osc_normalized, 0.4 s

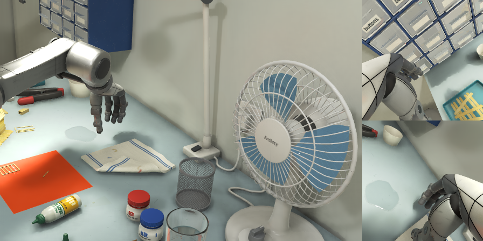R 690 -442 79, 1 1 -100, 83 56 1, 50, tips 13 18 134, 25 84 135, 6 85 135, -11 87 131. L 648 189 270, 0 0 -100, -100 0 0, 104, tips 9 10 133, 25 -112 135, 7 -113 135, -11 -113 131. Camera 175 -1361 618, 58 68 -44, 79 -61 9

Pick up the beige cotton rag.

[0.192, -0.231, -0.186, 0.010, -0.002, 0.077, -0.03, 0.000, 0.000, 0.000, 0.000, 0.000, 0.000, 0.000, 0.000, 0.000, 0.000, 0.000, 0.000, 0.000, 0.001, 0.000, 0.000, 0.000, 0.000, -1.00, 0.000, 0.000, 0.000, 0.000, 0.000, 0.000, 0.000, 0.000, 0.000, 0.000, 0.000, 0.000]
